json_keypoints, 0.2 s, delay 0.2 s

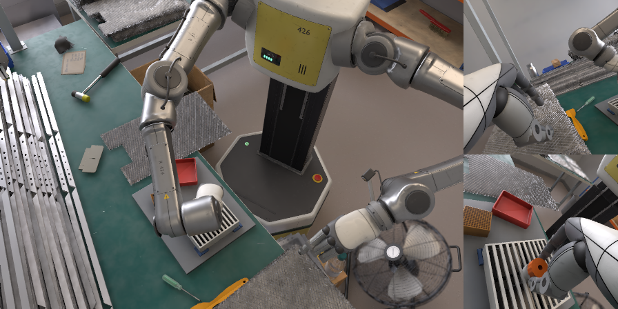R 590 16 73, 0 -1 -100, -92 -40 0, 16, tips 15 28 134, 16 72 135, 7 48 68, -11 46 60. L 598 305 219, 32 -41 -85, -82 33 -47, 22, tips 14 -24 134, 17 -78 136, 7 -47 80, -11 -43 71. Base. Camera 977 303 1026, -51 -28 -82, -51 86 2
{"right": {"points": [590.1, 17.6, 193.2, 606.6, 23.6, 73.1, 573.6, 9.3, 73.3], "thumb": [14.9, 28.2, 133.9], "index": [16.2, 72.2, 135.5], "middle": [6.9, 48.5, 67.5], "ring": [-11.4, 45.9, 60.4]}, "left": {"points": [559.2, 354.4, 321.3, 580.8, 311.9, 209.2, 615.4, 298.1, 229.0], "thumb": [14.2, -23.9, 134.0], "index": [16.7, -77.6, 135.5], "middle": [7.0, -47.0, 80.1], "ring": [-10.9, -43.3, 71.2]}, "base": [0.0, 0.0, 0.000]}

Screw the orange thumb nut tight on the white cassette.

{"right": {"points": [591.6, 15.1, 192.9, 600.3, 10.0, 72.8, 582.0, 20.2, 72.9], "thumb": [14.9, 40.2, 131.0], "index": [17.5, 60.0, 132.5], "middle": [6.9, 48.4, 67.2], "ring": [-11.5, 45.8, 60.5]}, "left": {"points": [559.1, 354.0, 321.4, 580.5, 311.6, 209.2, 615.4, 297.7, 229.2], "thumb": [14.0, -24.0, 134.0], "index": [16.6, -77.1, 135.6], "middle": [6.2, -47.1, 79.8], "ring": [-10.9, -43.3, 71.3]}, "base": [0.0, -0.1, 0.000]}
